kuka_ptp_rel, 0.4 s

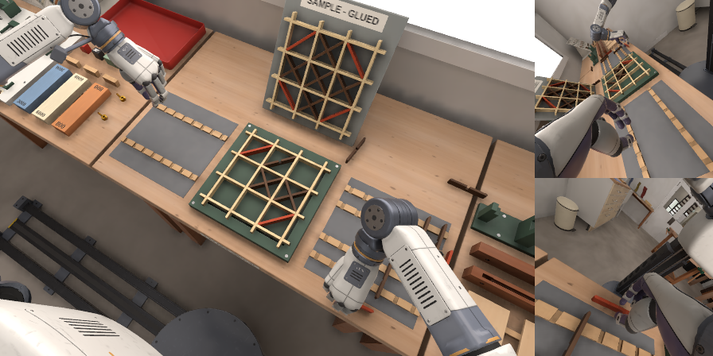R joints 80 52 -95 100 114 -105 -127, 393 -267 22, -8 -1 -100, -100 4 8, 5, tips 15 32 125, 16 61 126, 6 43 74, -10 40 66, -22 38 60. L joints 91 62 -87 76 126 -83 -76, 550 349 138, 0 0 -100, -2 100 0, 17, tips 15 -31 124, 24 -62 125, 6 -62 125, -10 -40 66, -21 -39 59. Torso joints 655. Camera 262 -196 740, 36 27 -89, 52 -85 -5

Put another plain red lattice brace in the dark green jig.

R: PTP_REL {A1 -0.36, A2 -0.14, A3 -0.07, A4 -0.23, A5 -0.31, A6 0.24, A7 -0.19}
R: GRIP(5.3)
L: PTP_REL {A1 -0.02, A2 -0.04, A3 0.00, A4 -0.08, A5 0.01, A6 -0.02, A7 -0.03}
L: GRIP(16.4)
